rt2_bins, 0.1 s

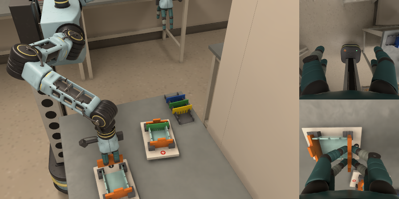R 165 -647 100, 0 0 -100, -10 99 0, 2, tips 19 -8 131, 19 10 131, -19 10 131, -19 -9 131. L 538 38 272, 0 0 -100, 0 -100 0, 112, tips 19 66 131, 19 -66 131, -19 -66 131, -19 66 131. Base. Camera 164 -1292 921, 17 74 -65, 98 -22 0

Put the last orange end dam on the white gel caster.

0 128 128 127 128 128 129 255 128 128 128 128 128 128 128 128 128 128 128 128 128 128 128 128 128 128 0 128 128 128 128 128 128 128 128 128 128 128 128 128 128 128
